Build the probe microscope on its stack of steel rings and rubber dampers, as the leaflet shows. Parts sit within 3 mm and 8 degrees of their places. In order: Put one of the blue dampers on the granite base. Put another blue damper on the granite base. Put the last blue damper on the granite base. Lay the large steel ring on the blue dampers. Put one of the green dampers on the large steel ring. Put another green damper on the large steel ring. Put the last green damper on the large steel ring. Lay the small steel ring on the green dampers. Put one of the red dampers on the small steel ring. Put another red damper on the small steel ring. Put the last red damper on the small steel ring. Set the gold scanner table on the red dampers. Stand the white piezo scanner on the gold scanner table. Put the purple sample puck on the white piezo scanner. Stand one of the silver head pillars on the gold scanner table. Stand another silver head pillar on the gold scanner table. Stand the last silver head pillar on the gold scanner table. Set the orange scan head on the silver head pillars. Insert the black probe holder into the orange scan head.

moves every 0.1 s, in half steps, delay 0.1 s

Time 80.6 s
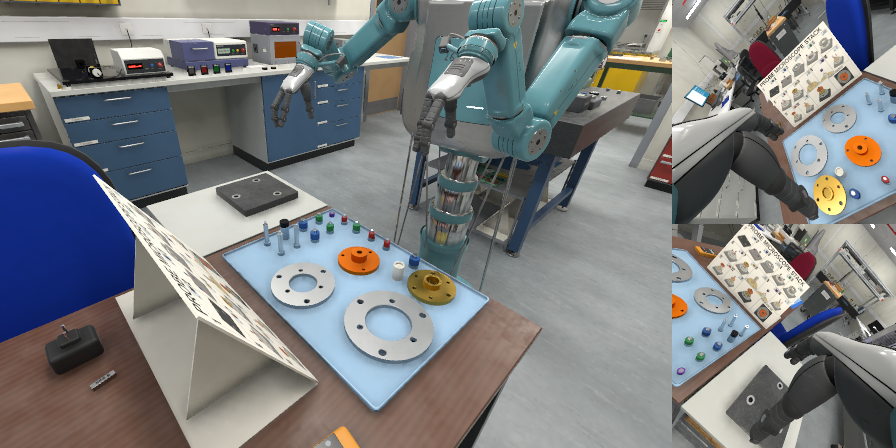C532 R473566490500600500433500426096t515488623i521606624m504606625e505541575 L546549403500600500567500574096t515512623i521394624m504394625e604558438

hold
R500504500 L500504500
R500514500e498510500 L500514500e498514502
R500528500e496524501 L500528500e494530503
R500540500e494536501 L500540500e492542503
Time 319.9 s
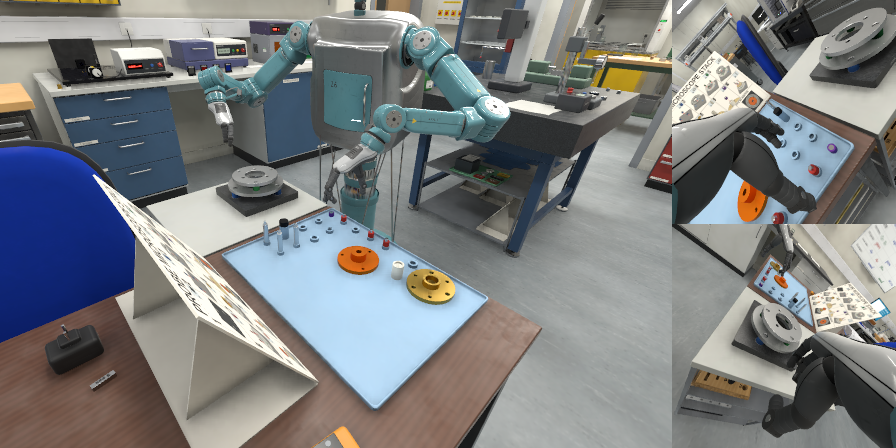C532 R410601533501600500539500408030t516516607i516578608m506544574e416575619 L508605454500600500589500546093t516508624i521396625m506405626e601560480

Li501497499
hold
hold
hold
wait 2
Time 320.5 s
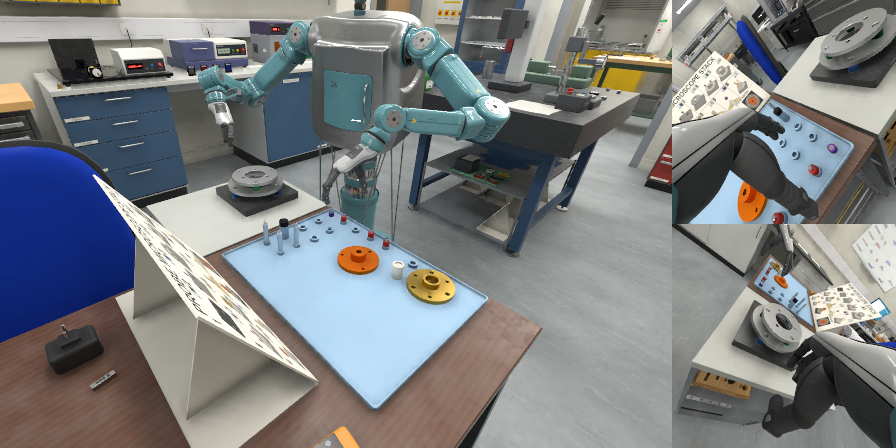C532 R410601533501600500539500408030t516516607i516578608m506544574e416575619 L508605454500600500589500546096t515512623i524394624m506394625e601560480

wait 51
L500506500t500491502i500508501m500503500
L500514502t500485502i500513501m500509500
L498522502t500483501i500515501m500512500
L498524502498498500500t500488500i500513500m500512500
L498524502t500490500i500513500m500512500
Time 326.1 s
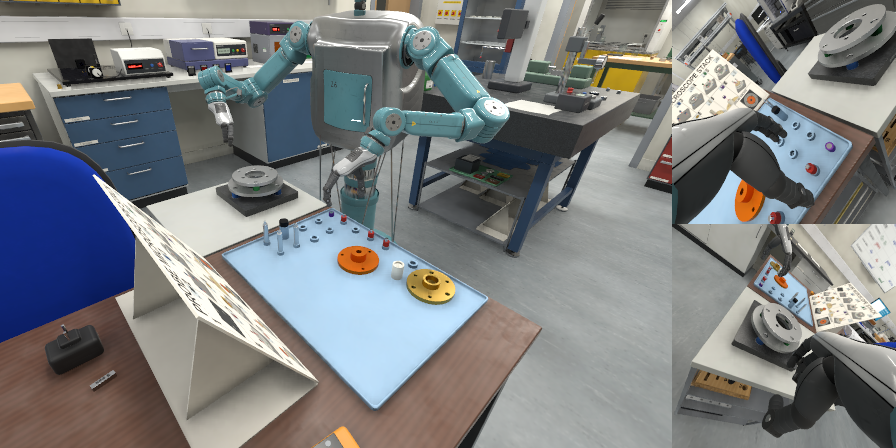C532 R410601533501600500539500408030t516516607i516578608m506544574e416575619 L508608454500600500589500546080t515499625i523407625m506402625e601561481

L499524504t500488500i500512500m500512500
L500526502t500486500i500512500m500512500
L500526502t500488500i500511500m500512500
L500522502t500492500i500505500m500512500
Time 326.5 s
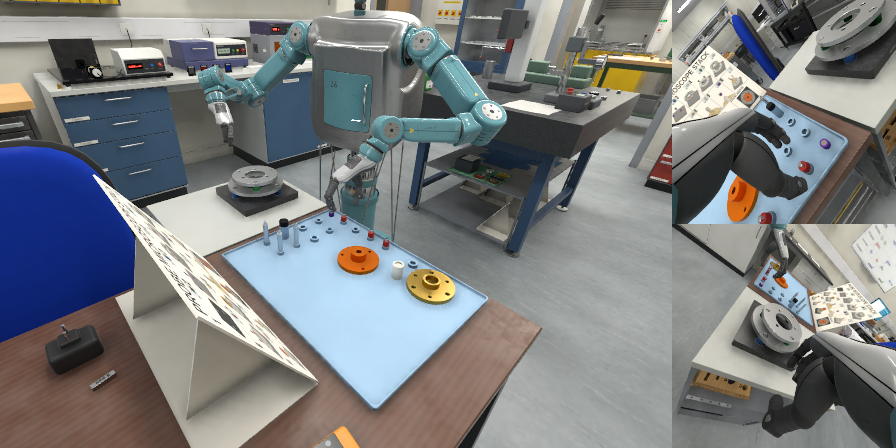C532 R410601533501600500539500408030t516516607i516578608m506544574e416575619 L508613455500600499588500547052t515486625i523422625m506416625e600563482

L500518502t500498500i500504500m500505500
L500510500t500498500m500505500
L500504500t500498500i500503500m500501500
Lt501490498i500506499m500505499
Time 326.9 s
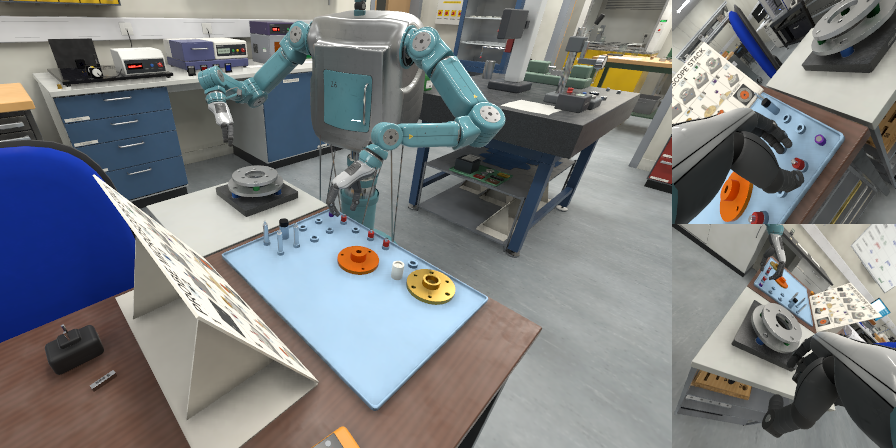C532 R410601533501600500539500408030t516516607i516578608m506544574e416575619 L508617455500600499588500547036t515479625i523428625m506426625e600565483

Lt500498500i500501500m500501500
Lt500501500i500499500m500501500
hold
hold
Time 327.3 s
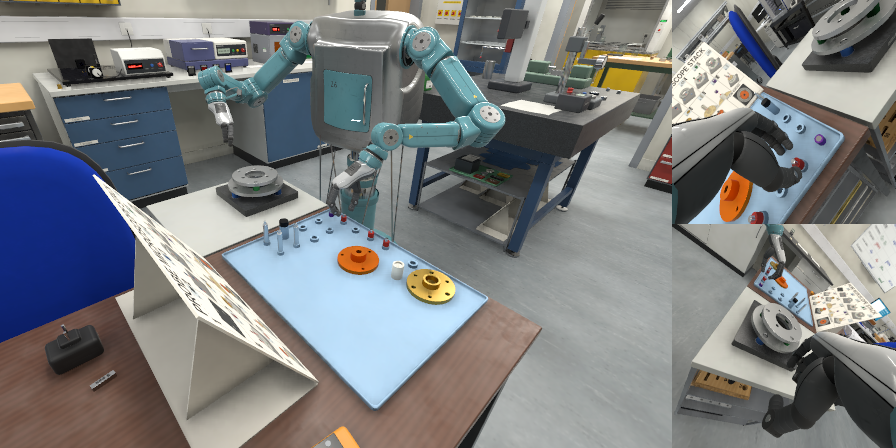C532 R410601533501600500539500408030t516516607i516578608m506544574e416575619 L508617455500600499588500547029t515475624i523431625m506429625e600565483

L500506498
L500514498
L502520498
L502520498e498502500
